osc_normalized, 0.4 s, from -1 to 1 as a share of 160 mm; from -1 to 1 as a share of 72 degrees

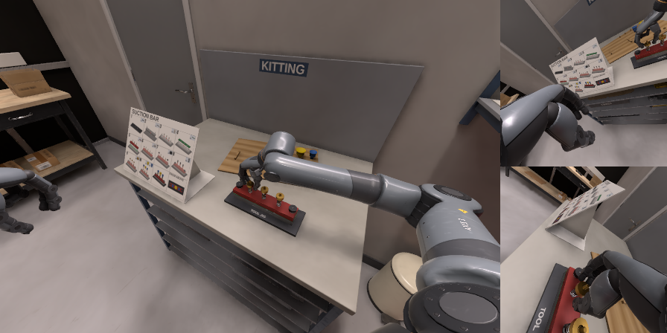R 589 -166 952, -1 -1 -100, 89 45 -1, 32, tips 16 22 123, 26 71 125, 6 71 125, -13 40 67. L 450 300 1129, 0 0 -100, -96 29 0, 32, tips 17 -22 124, 26 -71 124, 6 -71 124, -13 -40 67. Base. Head -17 38. Camera 132 -26 1412, 75 -23 -62, -29 -96 0

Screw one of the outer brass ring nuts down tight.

[-0.008, -0.012, -0.001, 0.003, -0.002, 0.548, 0.33, 0.000, 0.000, 0.000, 0.000, 0.000, 0.000, 0.000, 0.000, 0.000, 0.000, 0.000, 0.000, 0.000, 0.000, 0.000, 0.000, 0.000, 0.000, 0.33, 0.000, 0.000, 0.000, 0.000, 0.000, 0.000, 0.000, 0.000, 0.000, 0.000, 0.000, 0.000, 0.000, 0.000, 0.000, 0.000, 0.000]
